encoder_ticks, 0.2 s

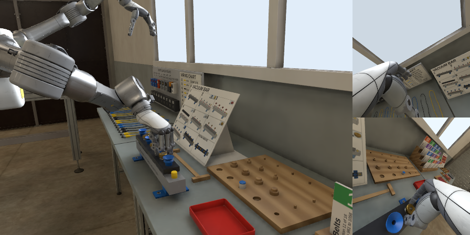R joints 19 85 -47 128 37 -91 127, 476 -524 93, 1 0 -100, 32 -95 0, 16, tips 15 28 135, 16 72 136, 7 47 80, -11 43 71. L joints 111 36 -67 69 -102 90 -124, 674 -30 506, 0 0 -100, -100 0 0, 104, tips 9 10 133, 25 -112 135, 6 -113 135, -11 -113 131. Torso joints 756. Camera 85 -1242 415, 51 82 -24, 84 -54 -5
2261,3019,1516,3509,2466,1012,3494,16,15,28,135,16,72,136,7,47,80,-11,43,71,3311,2462,1290,2835,885,3073,638,104,9,10,133,25,-112,135,6,-113,135,-11,-113,131,756

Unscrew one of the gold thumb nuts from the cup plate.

2261,3019,1516,3510,2466,1011,3495,10,16,32,134,16,69,135,7,47,80,-11,43,71,3310,2463,1290,2835,885,3073,638,104,9,10,133,25,-112,135,6,-113,135,-11,-113,131,756
